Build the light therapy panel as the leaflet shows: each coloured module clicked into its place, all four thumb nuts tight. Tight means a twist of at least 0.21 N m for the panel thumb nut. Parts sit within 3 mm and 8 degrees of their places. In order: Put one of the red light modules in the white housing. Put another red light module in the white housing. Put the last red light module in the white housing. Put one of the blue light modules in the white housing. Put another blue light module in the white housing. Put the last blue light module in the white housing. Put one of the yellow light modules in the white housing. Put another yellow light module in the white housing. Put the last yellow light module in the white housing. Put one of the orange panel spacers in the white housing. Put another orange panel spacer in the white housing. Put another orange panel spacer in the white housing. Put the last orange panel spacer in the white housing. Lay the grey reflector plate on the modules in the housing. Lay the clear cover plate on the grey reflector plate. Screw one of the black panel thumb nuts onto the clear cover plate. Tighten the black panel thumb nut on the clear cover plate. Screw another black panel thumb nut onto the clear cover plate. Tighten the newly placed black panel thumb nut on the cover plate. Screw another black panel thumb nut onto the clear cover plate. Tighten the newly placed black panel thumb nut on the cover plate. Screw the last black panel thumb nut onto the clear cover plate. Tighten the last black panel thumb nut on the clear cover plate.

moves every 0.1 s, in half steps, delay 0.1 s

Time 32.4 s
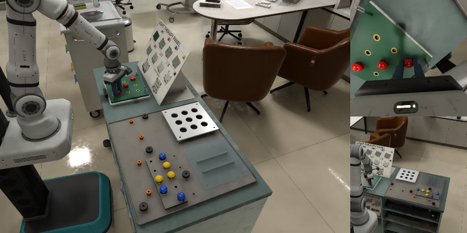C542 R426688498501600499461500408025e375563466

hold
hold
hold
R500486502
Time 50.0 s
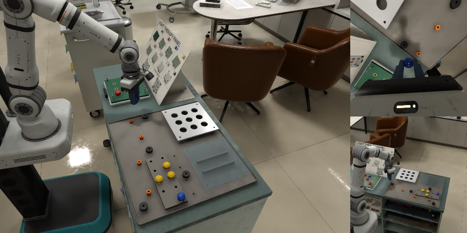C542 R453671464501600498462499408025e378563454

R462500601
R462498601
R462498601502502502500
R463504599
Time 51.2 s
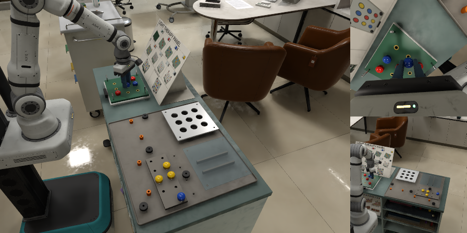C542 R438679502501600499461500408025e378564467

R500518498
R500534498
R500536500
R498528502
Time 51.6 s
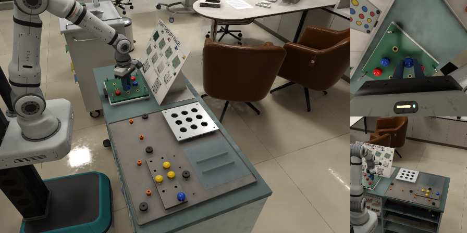C542 R438684502501600499461499408025e380565468

R498520502
R500518502
R500522500
R498526500
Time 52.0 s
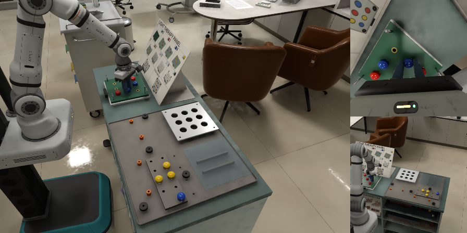C542 R438687503501600500461500408025e382566470

R498520500
hold
R498510500
R500502500
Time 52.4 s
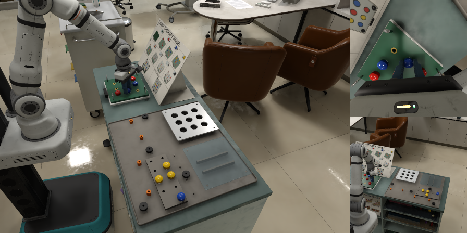C542 R438688503501600499461500408025e383566470

R500500500
hold
hold
R500500500500500500517
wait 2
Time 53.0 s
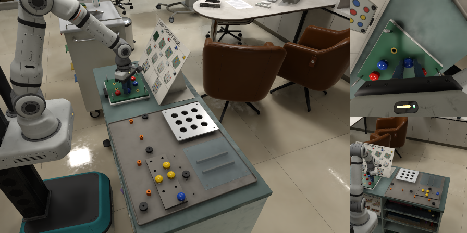C542 R438688503501600499461500408025e383567470

hold
hold
hold
R500486502
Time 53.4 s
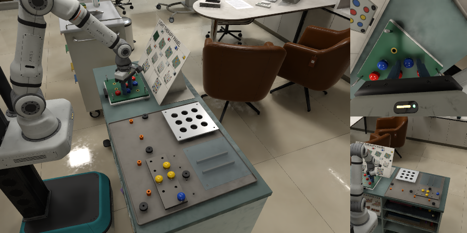C542 R438688503501600499461500408042e383567470

R500462502
R503438492
R509424473
R522436449
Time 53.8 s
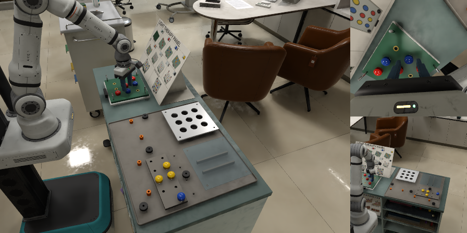C542 R438681502501600499461500408042e379565467

R537466423
R545494408
R549504406
R547506406
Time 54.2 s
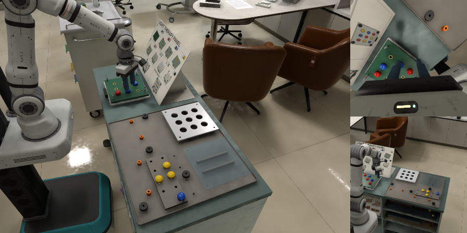C542 R445672487501600500461500408042e376563460

R543504404
R541504401498498498500
R540506397
R542508396
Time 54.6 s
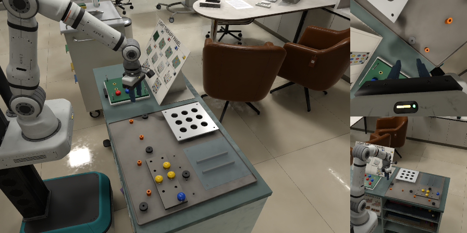C542 R455673466501600500462500408042e381564455

R542506396
R542504398
R545504400
R547504402
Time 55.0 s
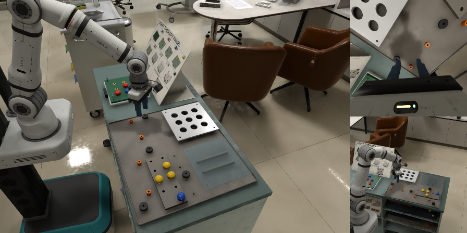C542 R464674444501600500462500408042e388566449

R547502402
R543504402
R539508403
R537508405500498500500
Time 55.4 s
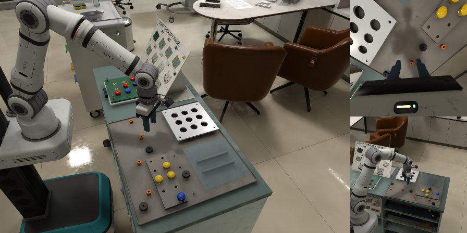C542 R474674423501600500462500408042e397571441

R539504407
R541502408
R541504408
R539506407
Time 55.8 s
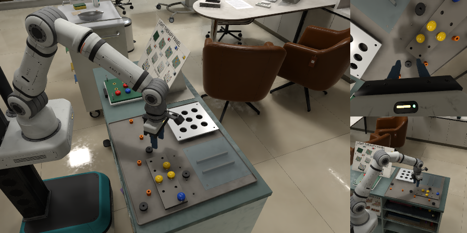C542 R483675400501600500463500407042e408580429

R539508405
R541508403
R543506400
R543504402
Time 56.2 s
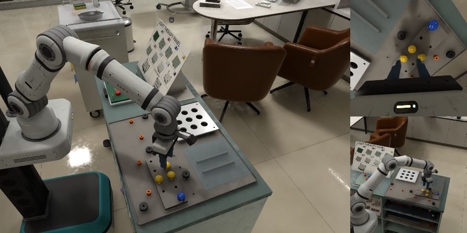C542 R491677381501600500463500407042e414588421

R543504406
R537510423
R524520449
R513520472
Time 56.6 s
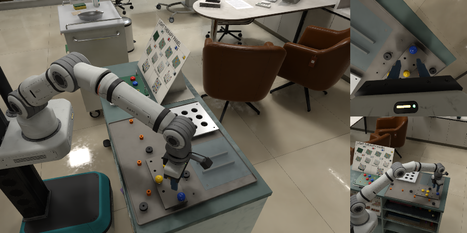C542 R500678362501600500463500407042e423603409

hold
hold
hold
R500500500
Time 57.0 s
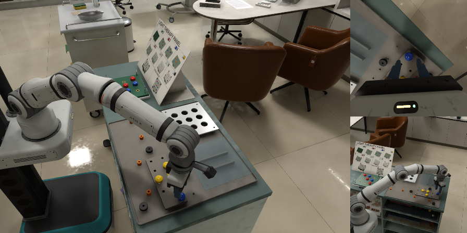C542 R502681358501600500463500407042e425608407

R502512498
R504528496
R504538496
R502538498
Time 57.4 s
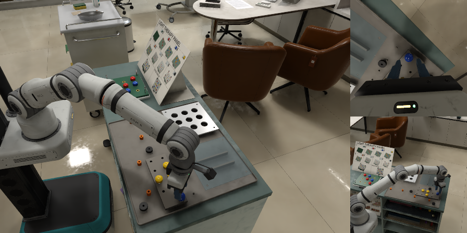C542 R502685357501600500463500407042e426610406

R500530500
R500520502
R500510502
hold
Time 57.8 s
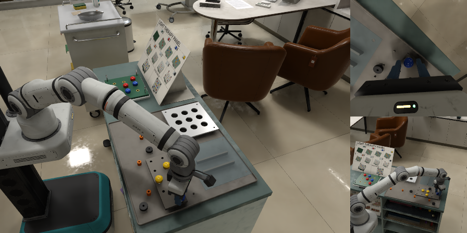C542 R503690357501600500463500407042e427611406

hold
R500498500500500500460
R500498500500500500460
R500500500500500500460
R500500500500500500460
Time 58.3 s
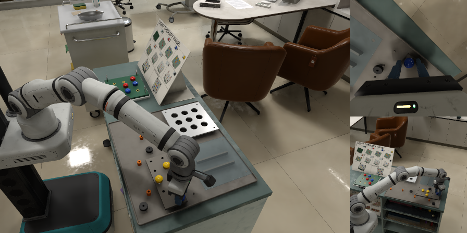C542 R503691358501600500463500407035e427611406

hold
hold
R500496500
R500474500
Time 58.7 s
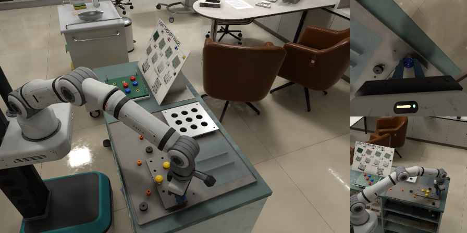C542 R503691358501600500463500407025e427611406

R500446502
R497422512
R489416525
R468434556
